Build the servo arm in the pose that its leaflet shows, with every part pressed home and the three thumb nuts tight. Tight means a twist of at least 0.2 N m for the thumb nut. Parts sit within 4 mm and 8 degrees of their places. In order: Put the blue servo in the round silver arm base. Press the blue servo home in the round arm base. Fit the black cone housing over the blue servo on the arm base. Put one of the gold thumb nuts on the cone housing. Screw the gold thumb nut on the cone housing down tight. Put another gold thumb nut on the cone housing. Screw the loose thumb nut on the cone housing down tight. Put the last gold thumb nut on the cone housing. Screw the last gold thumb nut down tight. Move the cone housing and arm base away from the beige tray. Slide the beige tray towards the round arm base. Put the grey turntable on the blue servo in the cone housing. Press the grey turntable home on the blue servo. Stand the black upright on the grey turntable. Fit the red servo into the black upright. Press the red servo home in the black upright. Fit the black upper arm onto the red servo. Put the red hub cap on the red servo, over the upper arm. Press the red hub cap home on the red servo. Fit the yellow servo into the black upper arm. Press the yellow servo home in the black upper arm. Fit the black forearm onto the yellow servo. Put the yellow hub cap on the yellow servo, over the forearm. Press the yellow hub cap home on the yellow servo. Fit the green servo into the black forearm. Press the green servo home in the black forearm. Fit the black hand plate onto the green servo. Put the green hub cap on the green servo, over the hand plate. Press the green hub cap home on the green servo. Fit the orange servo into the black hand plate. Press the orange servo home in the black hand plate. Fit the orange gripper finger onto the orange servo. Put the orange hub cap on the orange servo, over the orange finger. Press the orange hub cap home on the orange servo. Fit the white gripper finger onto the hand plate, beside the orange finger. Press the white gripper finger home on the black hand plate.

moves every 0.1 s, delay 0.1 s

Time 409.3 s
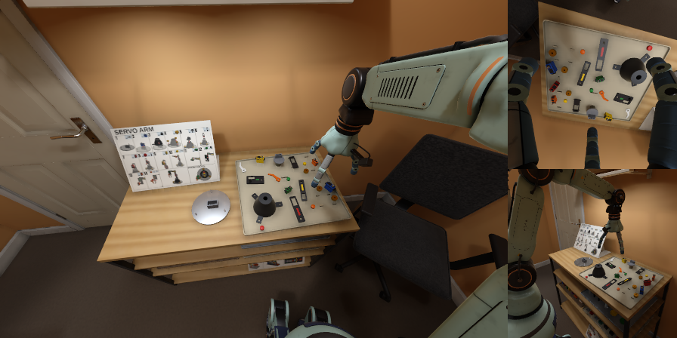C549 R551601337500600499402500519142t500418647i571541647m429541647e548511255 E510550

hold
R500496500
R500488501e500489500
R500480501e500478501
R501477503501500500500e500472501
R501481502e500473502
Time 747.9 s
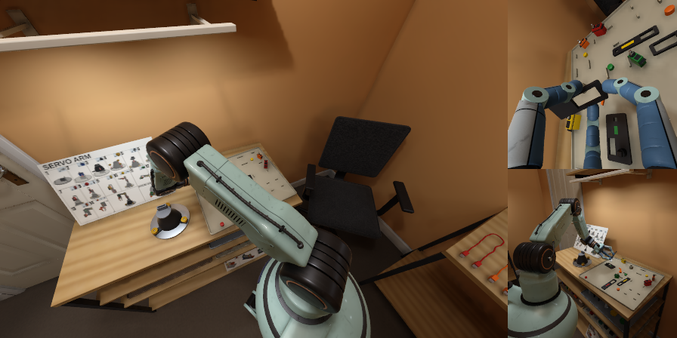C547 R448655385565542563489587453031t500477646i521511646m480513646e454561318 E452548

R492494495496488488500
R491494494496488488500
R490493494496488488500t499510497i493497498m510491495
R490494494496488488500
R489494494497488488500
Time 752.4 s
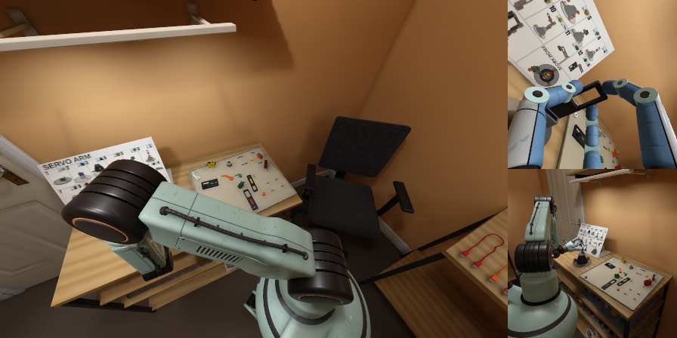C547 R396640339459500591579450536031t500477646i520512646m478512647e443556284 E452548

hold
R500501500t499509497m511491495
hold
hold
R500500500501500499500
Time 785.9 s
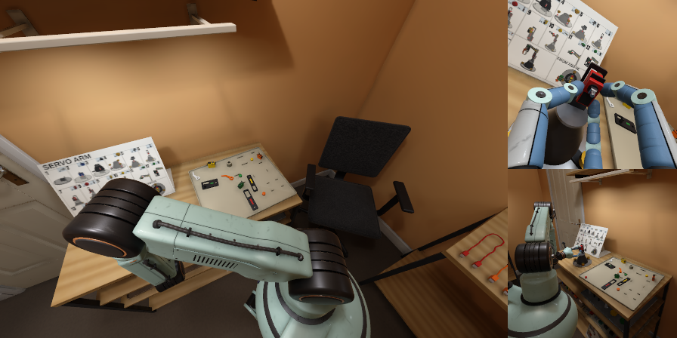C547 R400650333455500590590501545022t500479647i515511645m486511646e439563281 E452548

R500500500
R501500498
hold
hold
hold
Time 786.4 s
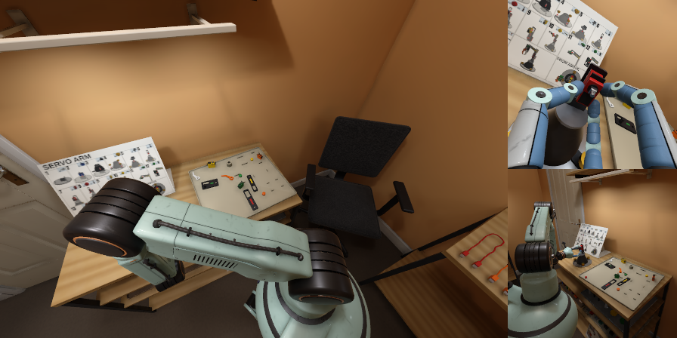C547 R400650333456500590590501544022t500479647i515511645m486511646e439563281 E452548

hold
R500501499500501500500
hold
R500501499500502499500
R501501499
hold
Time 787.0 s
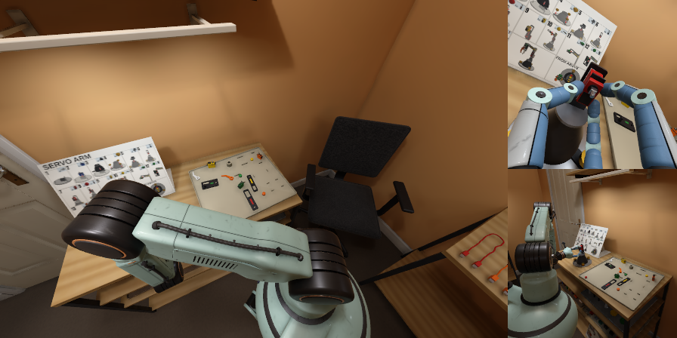C547 R400650333458500591591500542022t500479647i515511645m486511646e439564281 E452548

hold
hold
R500499500499500500500
R500498500497500499500
R500498500496500499500
R500499500497500499500
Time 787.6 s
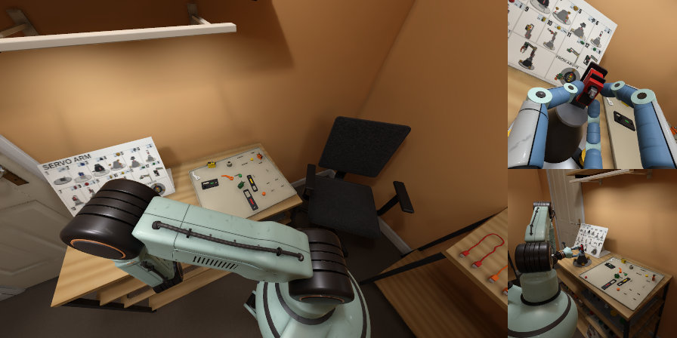C547 R401650333458502591591500542022t500479647i515511645m486511646e439562281 E452548

R500499500499500499500
R500499500500500499500
R500500500
R500501500499500501500
hold
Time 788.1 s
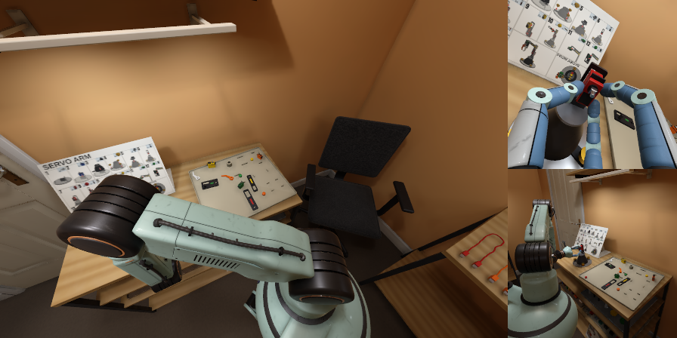C547 R401649333458505590591500543022t500479647i515511645m486511646e440560281 E452548

R500500500500500500500
R500500501501500499500
hold
R500499500
R500499500500500501500
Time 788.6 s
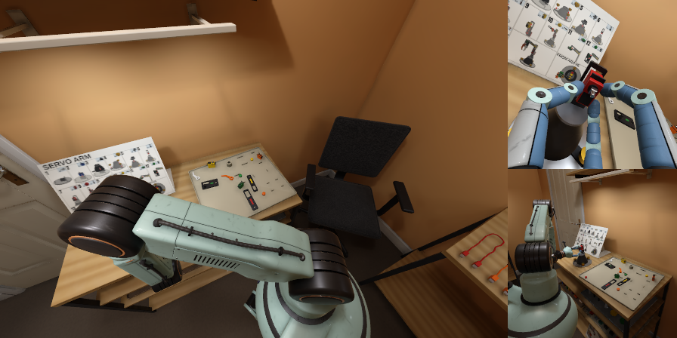C547 R401650333457505590590500543022t500479647i515511645m486511646e440561281 E452548

hold
R499500500499500501500
hold
R500500500501500499500
R500501500501500498500
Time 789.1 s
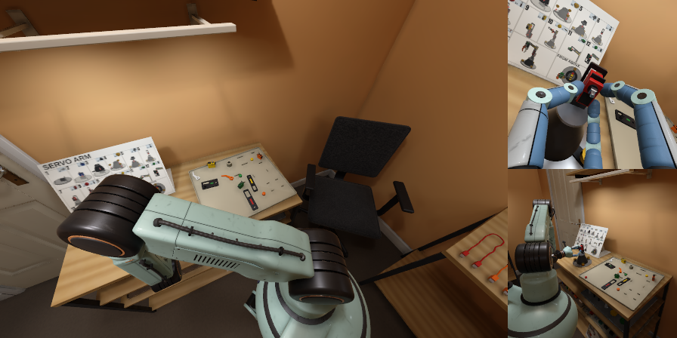C547 R400649333457505590590502543022t500479647i515511645m486511646e440560281 E452548

R500501500
hold
R501500501500500501500
hold
R500500500499500501500
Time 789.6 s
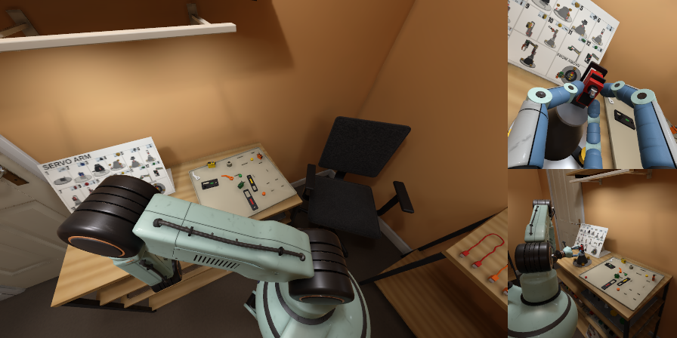C547 R401649333457505590590500543022t500479647i515511645m486511646e440561281 E452548

R499500501
R499500502500500500500
R498500503501500499500
R500500500500500500500
hold
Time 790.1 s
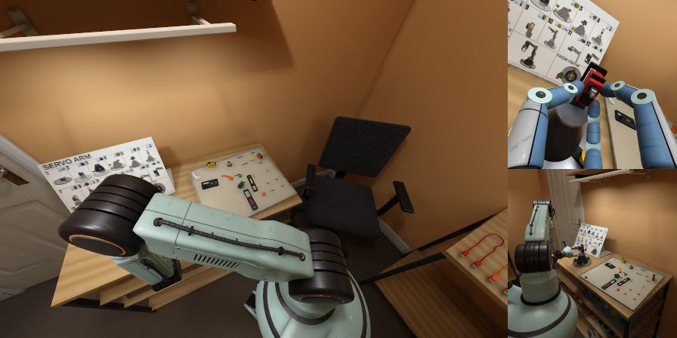C547 R400649333457505590590501543022t500479647i515511645m486511646e440561281 E452548

hold
hold
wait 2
R500500500500500499500
R500500501501499499500
R500500501501498500500
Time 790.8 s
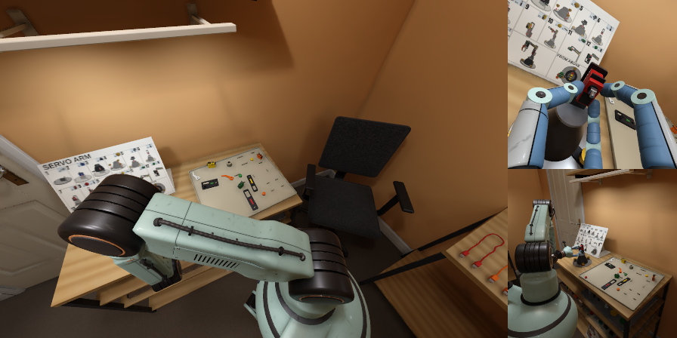C547 R400649333457505590590501543022t500479647i515511645m486511646e440560281 E452548

R500499500501499499500
R499499500
R499500500499500502500
hold
R500501501500500500500
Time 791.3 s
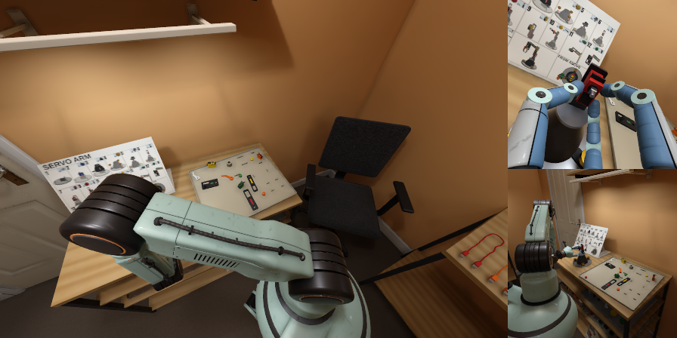C547 R400649333456504590590501544022t500479647i515511645m486511646e440561281 E452548

R500501501501500498500
hold
R501500501500500500500
R501499501499500502500
hold
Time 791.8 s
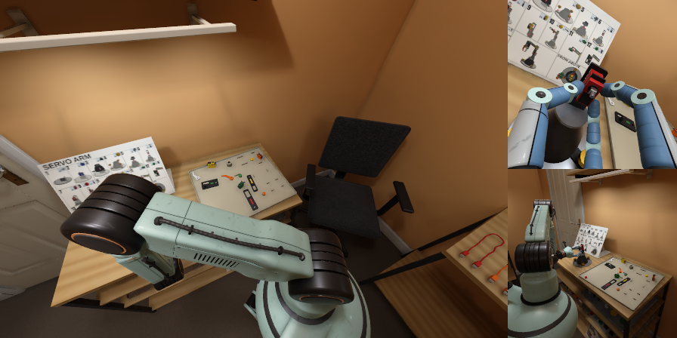C547 R400649334456504590590500544022t500479647i515511645m486511646e440561282 E452548

R499499500500500499500
R498499500501500498500
R498501500
R500502500500500501500
R501501500499500502500
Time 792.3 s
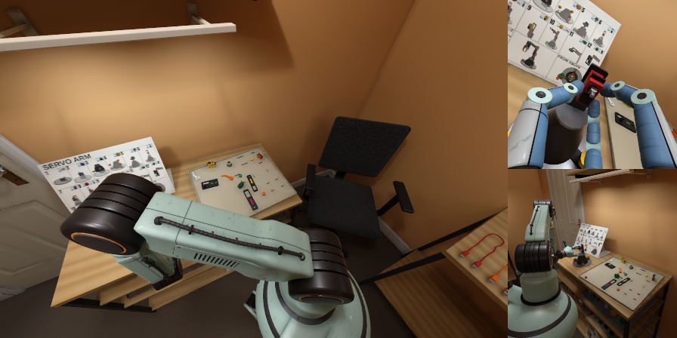C547 R400649334456504590590500544022t500479647i515511645m486511646e440561282 E452548

R501500501499500502500
R500500501500500500500
R500500501
R500499500500500499500
hold
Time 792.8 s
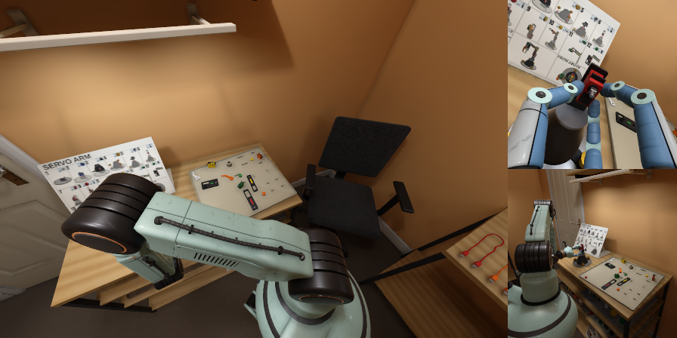C547 R400649334456504590590501544022t500479647i515511645m486511646e440561282 E452548

R500500500
hold
R499500501501500500500
R499500502503500501500
R499501504504500501500
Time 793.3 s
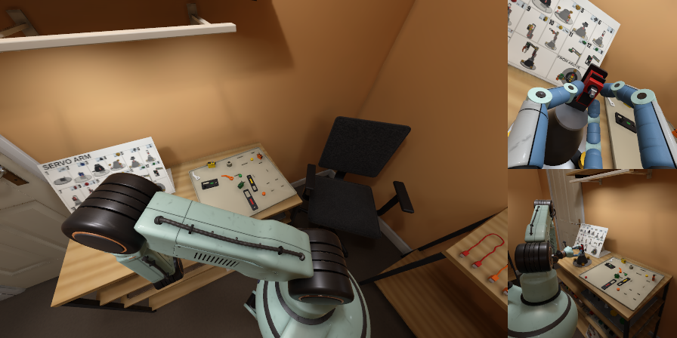C547 R400649334456503590590500544022t500479647i515511645m486511646e440561282 E452548

R498501505
R498500505
R498499505
R498500504
R498500504
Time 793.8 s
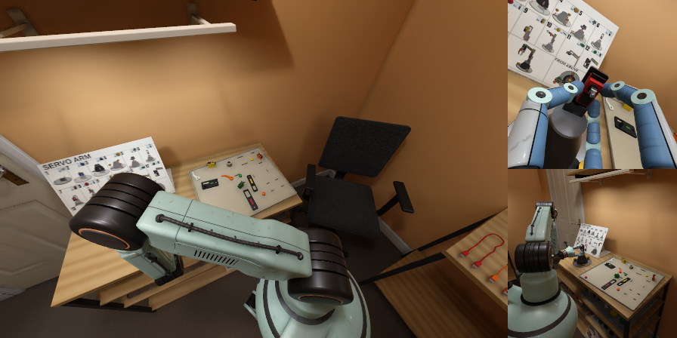C547 R399649337456500590590499544022t500479647i515511645m486511646e439563284 E452548

R498500503
R499500502
R500500502
R499500503
R500500500m505495497
hold
